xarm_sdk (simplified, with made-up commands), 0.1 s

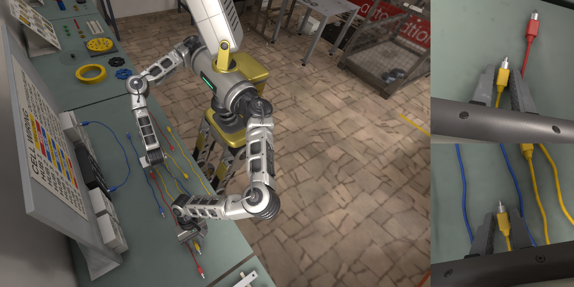R 386 -34 836, 0 -53 -85, -100 1 0, 21. L 385 415 836, 0 53 -85, 100 0 0, 22. Base. Camera 486 563 1743, -37 -47 -80, -84 53 8
right.set_servo_cartesian([385.7, -34.0, 836.2, -179.9, -32.2, -90.6])
right.set_gripper_position(164)
left.set_servo_cartesian([385.3, 415.0, 835.8, 179.9, -31.9, 89.8])
left.set_gripper_position(173)
base.move(0.0, 0.0, 0.0)

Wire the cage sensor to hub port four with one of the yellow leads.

right.set_servo_cartesian([385.6, -34.0, 836.2, -179.9, -32.1, -90.6])
right.set_gripper_position(28)
left.set_servo_cartesian([385.5, 415.1, 835.9, 179.9, -31.9, 89.8])
left.set_gripper_position(3)
base.move(0.2, 0.0, 0.0)
